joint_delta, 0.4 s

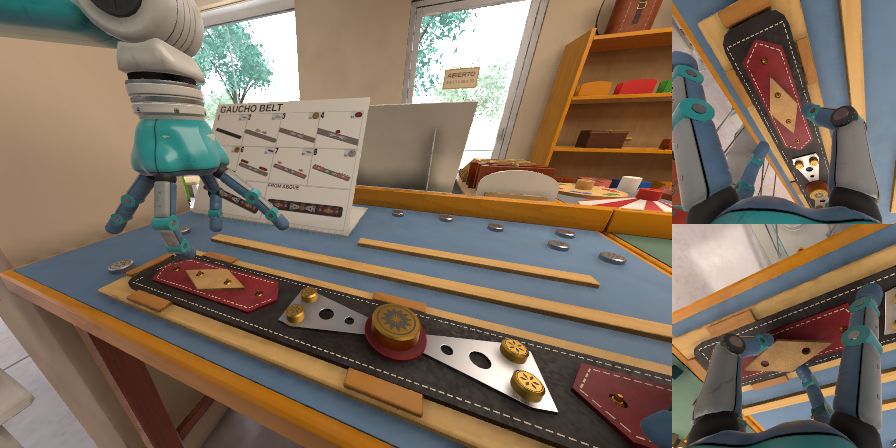R joints 58 66 -61 141 80 -91 73, 292 -233 898, 0 0 -100, 97 23 0, 39, tips 0 -24 123, 90 0 114, 0 28 123, -90 0 114. L joints 77 65 -71 124 -89 86 89, 377 223 943, 0 0 -100, 97 25 0, 54, tips 0 34 123, 97 0 108, 0 -34 123, -96 0 108. Torso joints 429. Base. Camera 168 18 1059, 91 18 -38, 19 -98 0

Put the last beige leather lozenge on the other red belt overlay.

R497500498497496502496485t500502499i503500498m500496499r500500500 L500500500500500500500501t500501500i500500500m500500500r500500500 B500500500
